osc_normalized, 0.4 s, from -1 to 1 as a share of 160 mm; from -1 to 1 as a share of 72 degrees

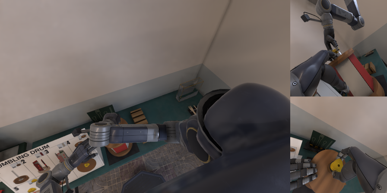R 410 -48 277, 1 0 -100, 87 -50 1, 38, tips 16 21 124, 24 74 125, 6 74 125, -10 42 56, -22 41 51. L 386 58 194, 14 -79 -59, -9 59 -80, 96, tips 15 12 123, 21 -105 124, 4 -106 125, -12 -107 122, -28 -104 102. Base. Camera 94 -42 886, 50 -34 -79, -56 -83 0

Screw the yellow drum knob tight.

[-0.004, -0.002, 0.003, -0.001, 0.006, 0.102, 0.11, -0.002, -0.082, 0.012, 0.010, 0.060, 0.006, -0.003, 0.055, 0.011, -0.001, 0.001, -0.004, 0.000, 0.000, 0.000, 0.000, 0.000, 0.000, 0.000, 0.000, 0.000, -0.84, 0.000, 0.000, 0.000, 0.000, 0.000, 0.000, 0.000, 0.000, 0.000, 0.000, 0.000, 0.000, 0.000, 0.000, 0.000, 0.000, 0.000, 0.000]
